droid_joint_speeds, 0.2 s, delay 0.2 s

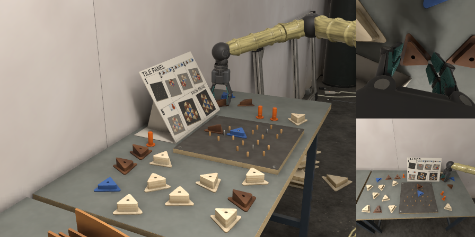R joints 65 92 104 101 -92 -80 128, 560 -720 29, 0 0 -100, -88 48 0, 66. Torso joints 664. Base. Camera 1169 1013 625, -21 -91 -35, -97 23 -3

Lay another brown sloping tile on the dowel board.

[0.00, 0.00, -0.01, -0.01, 0.00, 0.01, -0.01, 0.70, 0.000, 0.000, 0.000, 0.00]
